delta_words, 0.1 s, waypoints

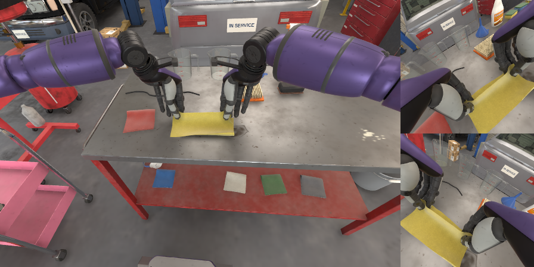R 81 573 619, -17 95 -28, -5 27 96, 0, tips 27 73 216, 37 96 220, 7 91 218, -22 94 211, -48 92 191. L -137 574 640, 12 95 -30, -22 -27 -94, 0, tips 27 -71 216, 37 -93 221, 7 -88 218, -21 -89 212, -48 -91 191. Camera 1506, -5 75 66, 100 6 0

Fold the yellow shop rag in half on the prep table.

R left 10 up 30 near 50 tipaway 0t502516494i498485495m500496498r500500500l500501500 L up 20 near 30 tipaway 0t501481493i499515493m501503499l500499500
